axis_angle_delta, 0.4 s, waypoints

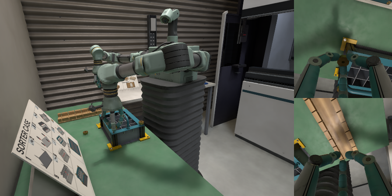R 351 -399 196, 0 -1 -100, -92 -40 0, 14, tips 0 -15 147, 13 7 147, -13 7 146. L 522 97 120, 1 0 -100, 54 -84 0, 20, tips 0 18 145, 15 -9 146, -17 -9 146. Base. Camera 816 700 472, -60 -73 -32, -77 64 -3

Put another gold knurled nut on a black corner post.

right position: 0.0 0.1 0.0; gripper: 1.4; thumb: 0.0 0.1 0.0; index: 0.1 0.0 0.0; middle: -0.1 0.0 0.0
left position: -0.8 -2.5 -0.6; rotation: -0.01 0.00 1.00 13.0; gripper: 0.6; thumb: 0.0 -1.8 -0.9; index: -2.5 1.2 -1.5; middle: 2.6 1.4 -1.7
base: 0.0 0.0 -0.1
